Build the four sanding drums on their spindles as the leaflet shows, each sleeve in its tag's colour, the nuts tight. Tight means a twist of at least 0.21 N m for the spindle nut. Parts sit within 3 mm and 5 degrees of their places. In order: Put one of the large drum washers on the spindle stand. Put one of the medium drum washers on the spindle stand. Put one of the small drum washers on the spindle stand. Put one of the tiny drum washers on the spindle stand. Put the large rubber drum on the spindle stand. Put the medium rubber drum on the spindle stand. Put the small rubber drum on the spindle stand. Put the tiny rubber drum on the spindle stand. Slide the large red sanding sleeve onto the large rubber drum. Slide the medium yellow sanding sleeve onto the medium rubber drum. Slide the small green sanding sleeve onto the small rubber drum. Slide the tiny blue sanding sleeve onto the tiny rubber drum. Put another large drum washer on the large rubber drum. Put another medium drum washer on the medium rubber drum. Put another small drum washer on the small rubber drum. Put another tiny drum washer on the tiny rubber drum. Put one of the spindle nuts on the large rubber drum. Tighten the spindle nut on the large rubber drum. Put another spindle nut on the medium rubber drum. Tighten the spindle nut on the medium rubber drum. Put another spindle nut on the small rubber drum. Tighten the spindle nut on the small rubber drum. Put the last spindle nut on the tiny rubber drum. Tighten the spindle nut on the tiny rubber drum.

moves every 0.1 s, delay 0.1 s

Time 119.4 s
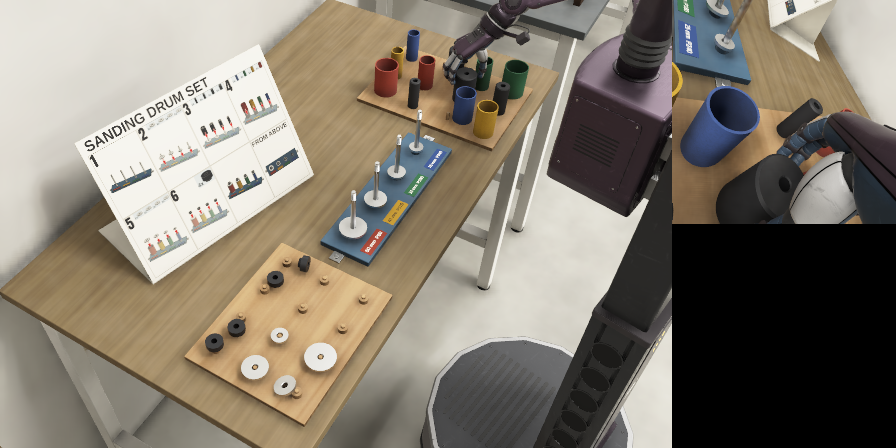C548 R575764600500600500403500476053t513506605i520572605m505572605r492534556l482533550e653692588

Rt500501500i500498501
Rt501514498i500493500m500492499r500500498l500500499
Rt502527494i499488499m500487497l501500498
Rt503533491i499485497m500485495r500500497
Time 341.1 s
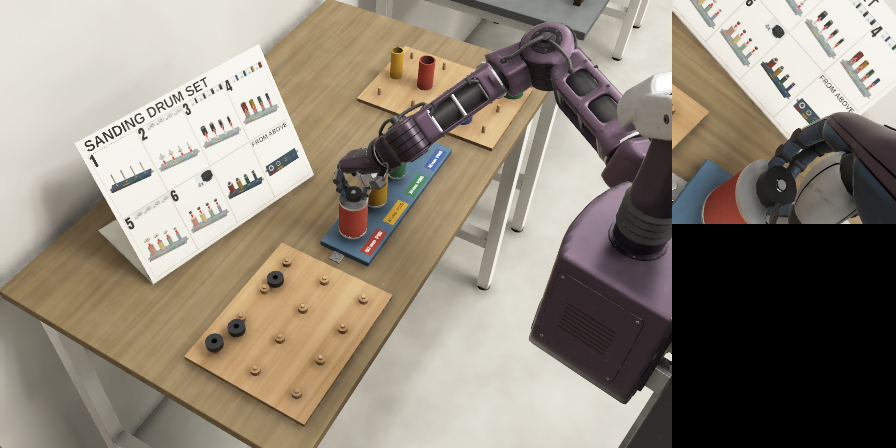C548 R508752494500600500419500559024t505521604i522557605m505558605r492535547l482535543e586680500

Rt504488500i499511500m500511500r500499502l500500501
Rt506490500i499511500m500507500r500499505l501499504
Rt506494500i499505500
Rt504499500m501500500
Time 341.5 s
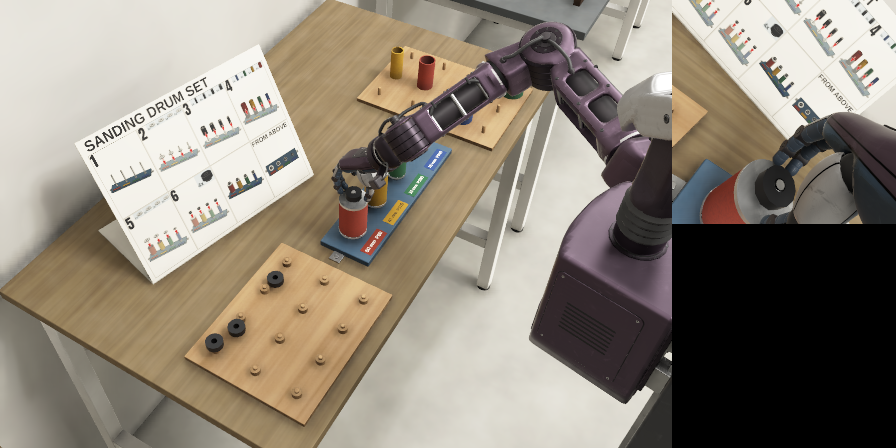C548 R508752494500600500419500559043t508512604i520568605m505567605r492534550l482533545e586680500

Ri500498500r500500502
Rt501501500l500500501
Ri500499500r500500502l500500501
Rl500500502
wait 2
R500491499l500500501
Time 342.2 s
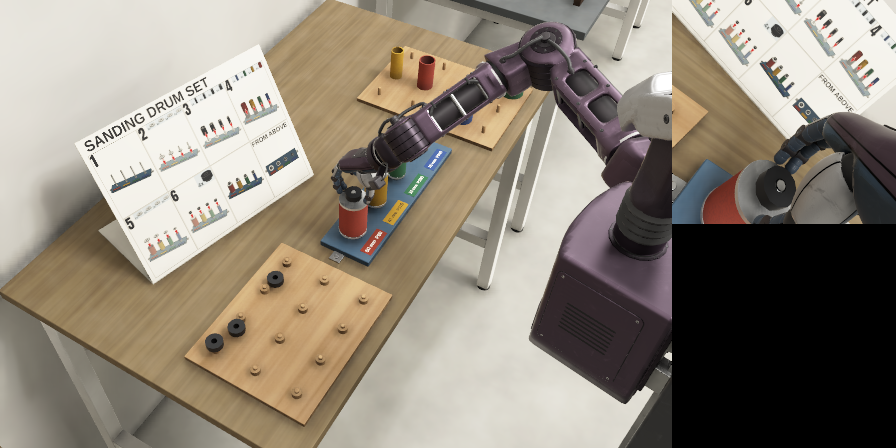C548 R508752494500600500419500559044t512511604i520567605m506567605r492533555l482533549e586680500

R500481499
R500471499
R501469498
R500472498
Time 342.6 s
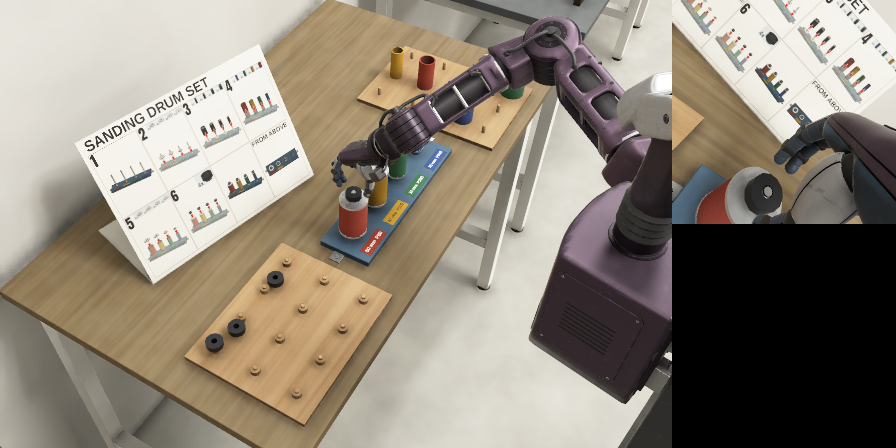C548 R508746494500600500419500559044t512511604i520567605m506567605r492533555l482533550e588677500

R500480498
R500489499e500491498
hold
hold
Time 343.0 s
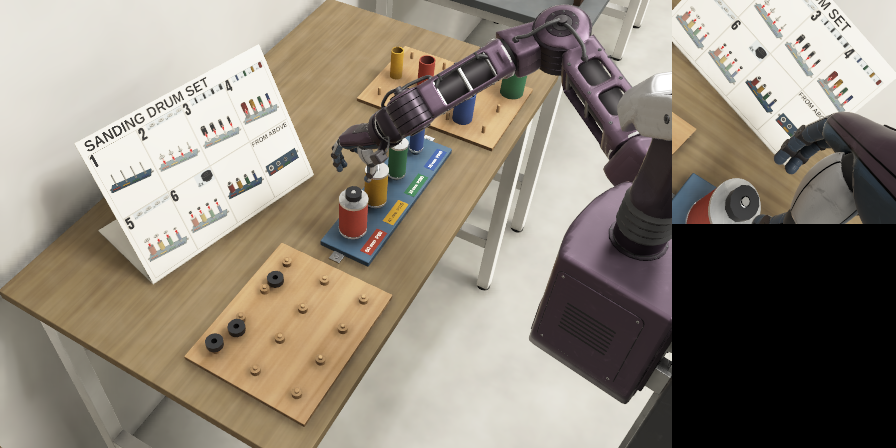C548 R508737494500600500419500559044t512511604i520567605m506567605r492533555l482533550e589672500

hold
B504500500
B515501502
B531502504
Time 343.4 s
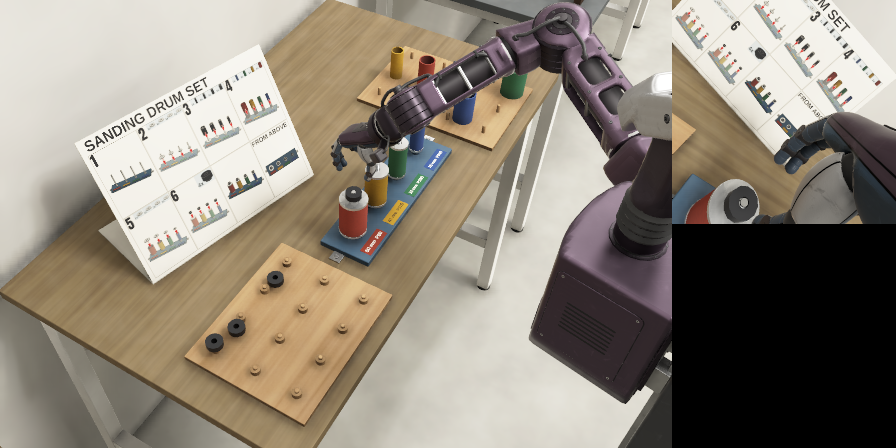C548 R508737494500600500419500559044t512511604i520567605m506567605r492533555l482533550e589671500

B543502506
B549503506
B545503506
R501499498 B535502504
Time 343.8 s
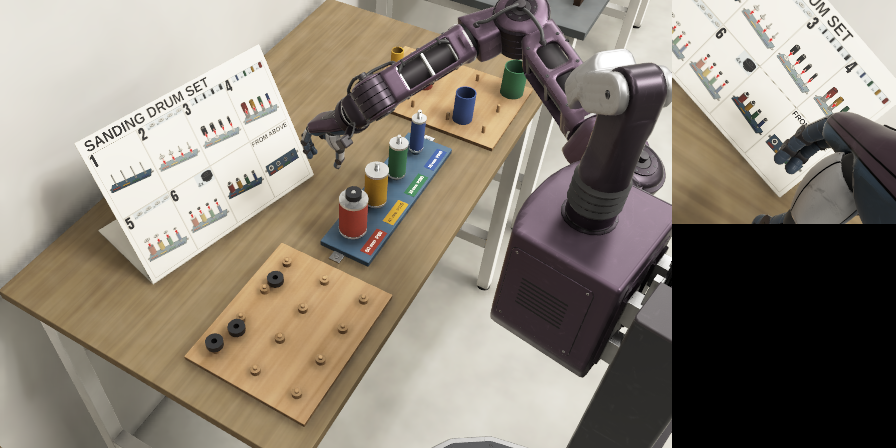C548 R492738504500600500418500558044t512511604i520567605m506567605r492533555l482533550e575671509

B519501503
hold
hold
hold
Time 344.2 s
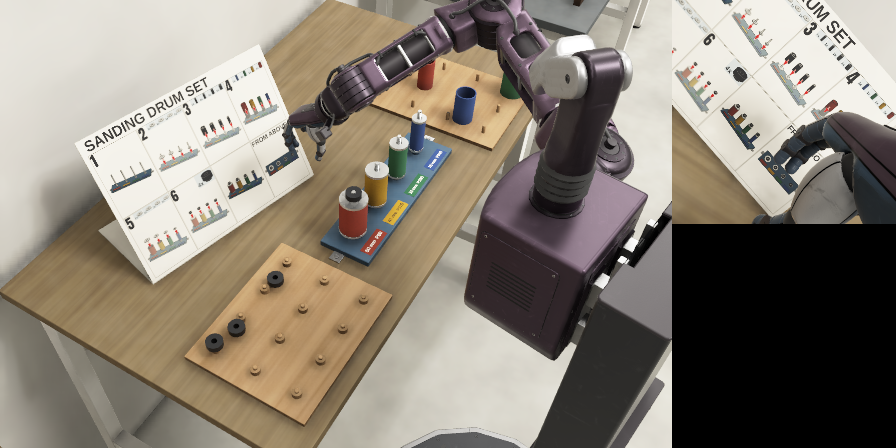C548 R486737508500600500418500557044t512511604i520567605m506567605r492533555l482533550e567671515

hold
hold
hold
hold
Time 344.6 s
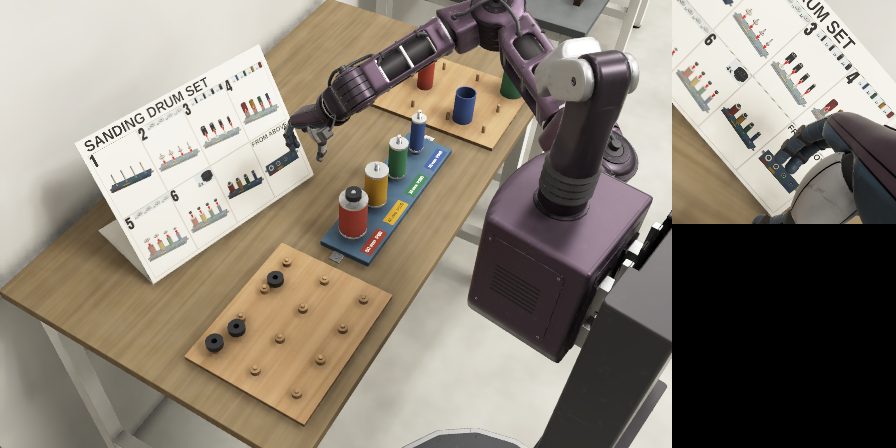C548 R486737507500600500418500557044t512511604i520567605m506567605r492533555l482533550e567671515

hold
hold
hold
R494500487500496500500
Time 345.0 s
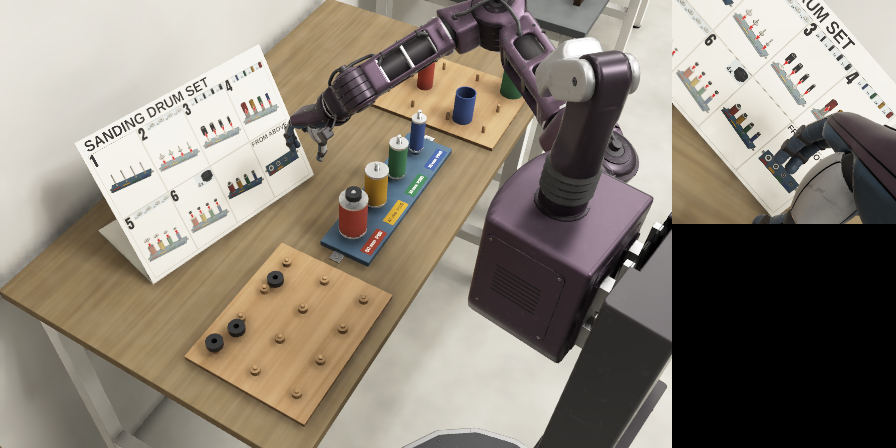C548 R486737507500600500418500557044t512511604i520567605m506567605r492533555l482533550e567671515

R488500473500492500500
R482499460500489500500
R478499452500486500500e472499486
R476500448500485500500e470497483
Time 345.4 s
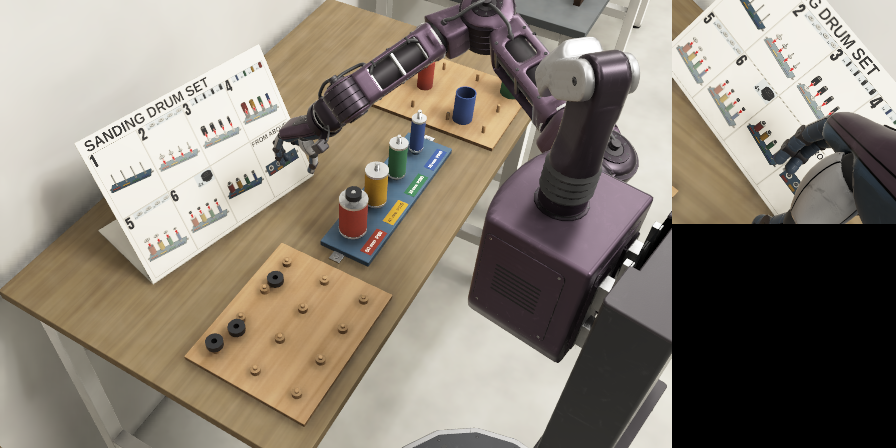C548 R481737496500600500412500547044t512511604i520567605m506567605r492533555l482533550e562672513

R476500448500485500500
R476499448500485500500
R476499448500484500500
R476499448500484501500e470503476
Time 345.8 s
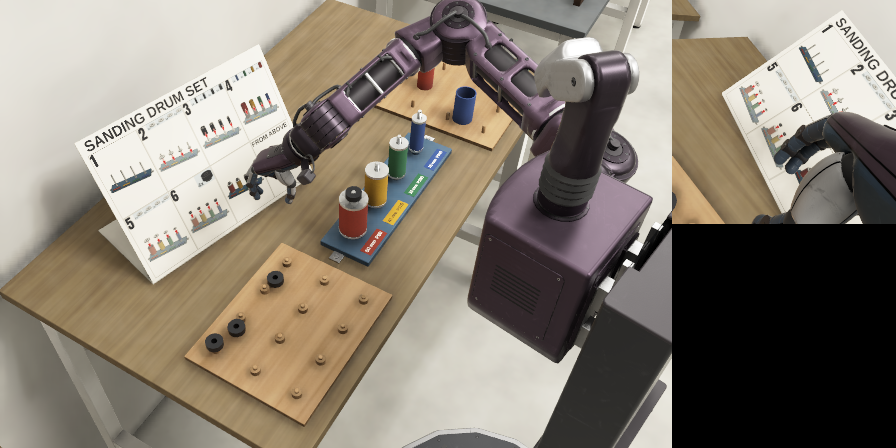C548 R471737476500600500404500528044t512511604i520567605m506567605r492533555l482533550e549671505

R475500447500484501500e470502473
R476500448500485500500e471503471
R476500448500485500500e472505469
R476500449500484501500e474514471
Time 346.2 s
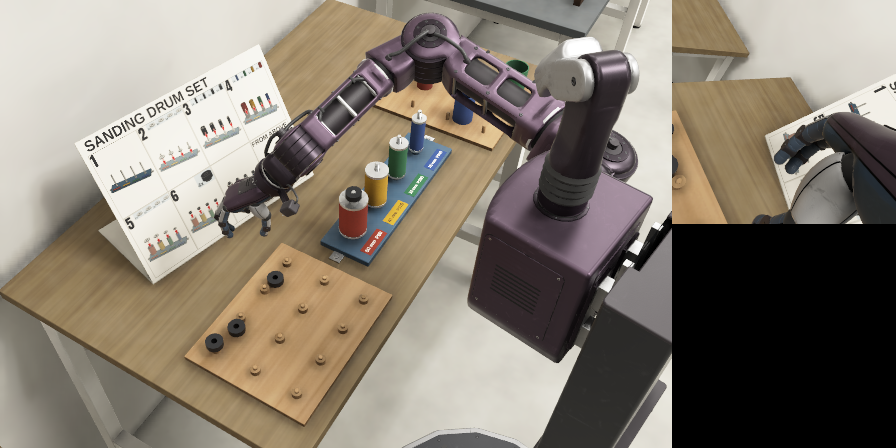C548 R461737455501600500400501506044t512511604i520567605m506567605r492533555l482533550e537672495

R478502451500483501500e477527475
R481507458500483500500e481536479
R485514466500484500500e486540482
R487527472500490501500
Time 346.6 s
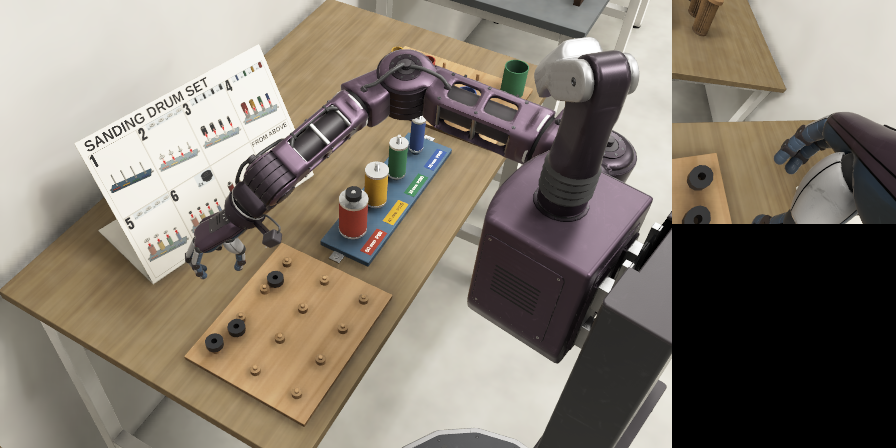C548 R452739437501600500402501482044t512511604i520567605m506567605r492533555l482533550e527682484

R488539474e491552477
R491547479500499501500e496559477
R495550487e501555480
R498541494e505540486
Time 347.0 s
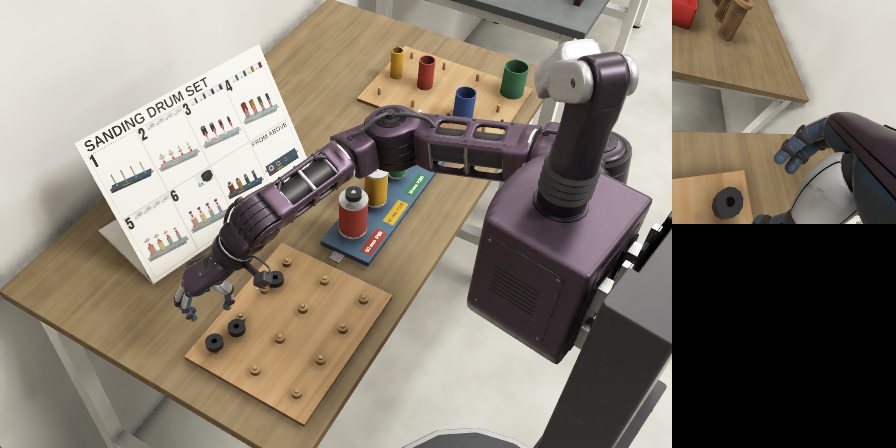C548 R447755427501600500403501476044t512511604i520567605m506567605r492533555l482533550e523701475

R500530498
R501515500
hold
hold
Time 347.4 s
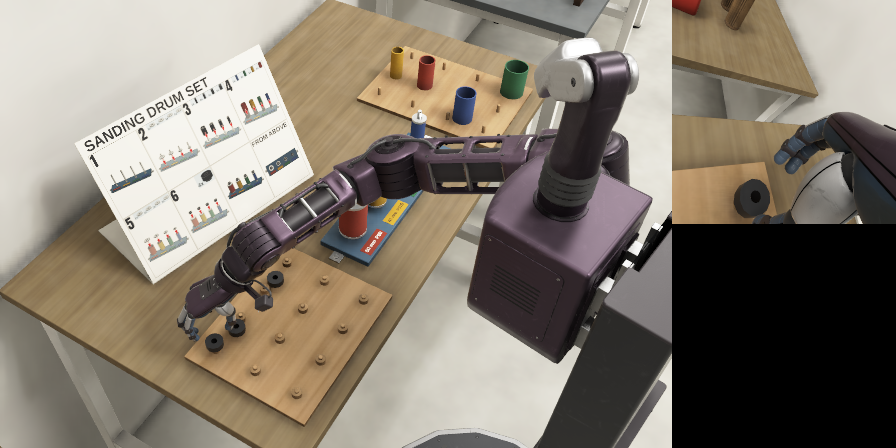C548 R447766426500600500403500476044t512511604i520567605m506567605r492533555l482533550e525713470

hold
R500500499
R500501499
R500509499
R500517499
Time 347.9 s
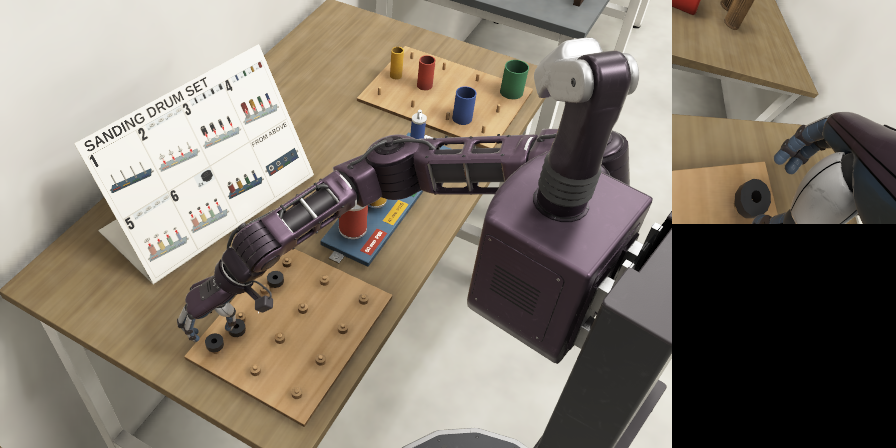C548 R447766426500600500403500476044t512511604i520567605m506567605r492533555l482533550e525713470

R500521499
R500519499
R501513499
hold
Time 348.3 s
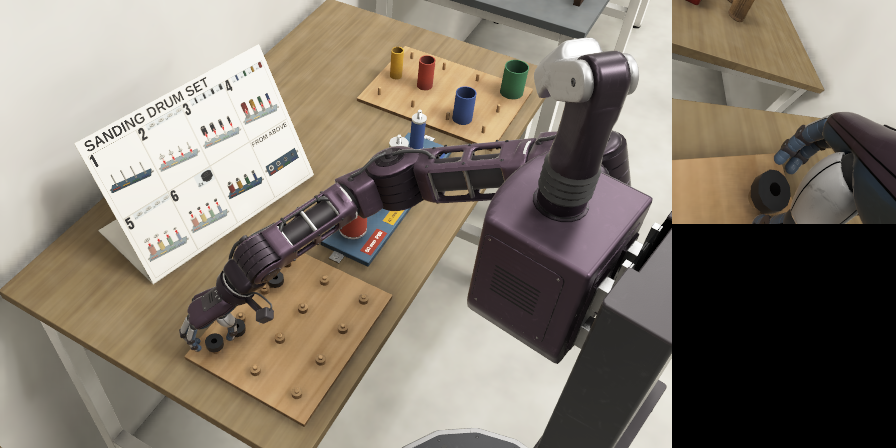C548 R447774426500600500403500476044t512511604i520567605m506567605r492533555l482533550e525717468

hold
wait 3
Rt501510501i500490500m500490500
Rt501506500i500497500m500497500
Rt500504500i500496500m500496500
